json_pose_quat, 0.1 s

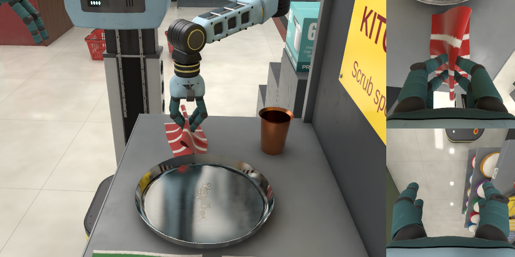R 422 -160 260, 0 0 -100, 0 100 0, 112, tips 19 -66 131, 19 66 131, -19 66 131, -19 -66 131. L 448 249 52, 0 0 -100, 16 -99 0, 0, tips 19 4 131, 19 -10 131, -19 -9 132, -19 7 132. Camera 1264 315 507, -87 -5 -50, -6 100 0
{"right": {"position": [0.422, -0.160, 0.260], "rotation": [0.001, 0.000, -1.000, 0.001], "gripper": 0.112, "thumb": [0.019, -0.066, 0.131], "index": [0.019, 0.066, 0.131], "middle": [-0.019, 0.066, 0.131], "ring": [-0.019, -0.066, 0.131]}, "left": {"position": [0.448, 0.249, 0.052], "rotation": [0.001, 0.997, 0.080, 0.001], "gripper": 0.000, "thumb": [0.019, 0.004, 0.131], "index": [0.019, -0.010, 0.131], "middle": [-0.019, -0.009, 0.132], "ring": [-0.019, 0.007, 0.132]}}

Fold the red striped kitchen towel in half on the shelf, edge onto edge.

{"right": {"rotation": [0.001, 0.000, -1.000, 0.000]}, "left": {"position": [0.448, 0.249, 0.068], "rotation": [0.001, 0.997, 0.080, 0.000], "thumb": [0.019, -0.028, 0.106], "index": [0.019, 0.034, 0.091], "middle": [-0.019, 0.036, 0.090], "ring": [-0.019, -0.038, 0.089]}}
